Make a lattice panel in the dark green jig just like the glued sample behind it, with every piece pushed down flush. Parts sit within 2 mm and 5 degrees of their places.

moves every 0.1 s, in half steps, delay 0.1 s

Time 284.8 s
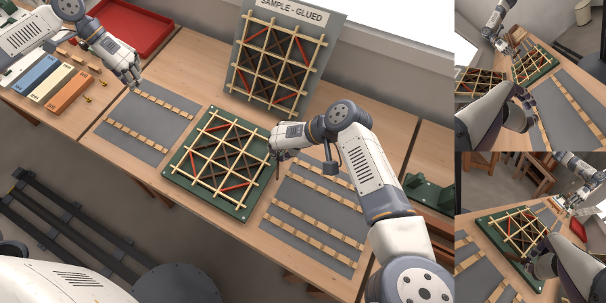C563 R519668329493600500402494519000t515538624i516554626m507543569r490540561l480538555e553608249 L420652381500600500414500550016t515469624i524438625m506438625r490460566l479461559e345608338

R390502542500476500500e447506570
R391500540502476500500e440504574
R391500540502474500500e432504573
R393500538500476500500e427504569
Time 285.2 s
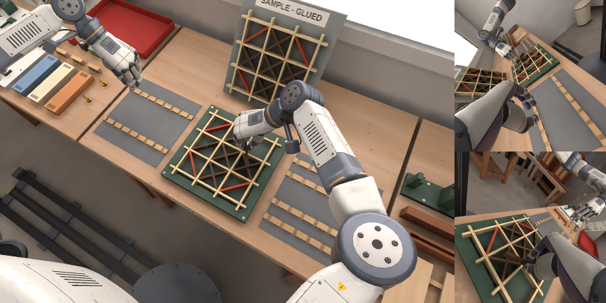C563 R498668337494600499400494502000t515538624i516554626m507543569r490540561l480538555e541609264 L420652381500600500414500550016t515469624i524438625m506438625r490460566l479461559e345608338

R397500538500478500500e423504566
R405504535500480500500
R420508528500484498500
R436514523
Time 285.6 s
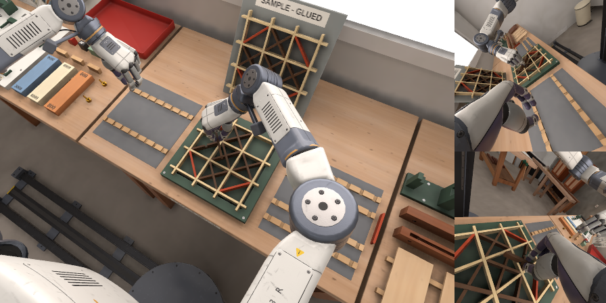C563 R479669345494600498401494488000t515538624i516554626m507543569r490540561l480538555e526611276 L419652381500600500414500550016t515469624i524438625m506438625r490460566l479461559e345608338

R455518517502496500500
R471520510
R488516505
R496512502
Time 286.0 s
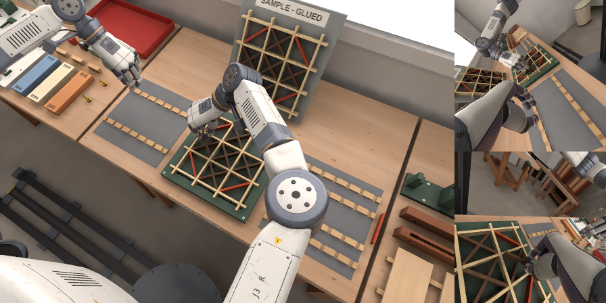C563 R472673347494600498401494486000t515538624i516554626m507543569r490540561l480538555e521613279 L420652381500600500414500550016t515469624i524438625m506438625r490460566l479461559e345608338

hold
R500502500
hold
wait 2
R502498498506502506500
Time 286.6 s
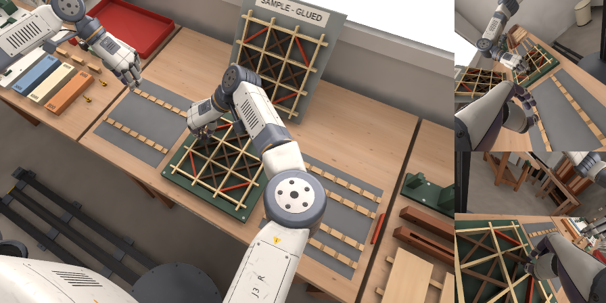C563 R472673347494600498401494486000t515538624i516554626m507543569r490540561l480538555e521614279 L420652381500600500414500550016t515469624i524438625m506438625r490460566l479461559e345608338

R502498496513504513500
R504500496e531500482
R502504498
R500506502
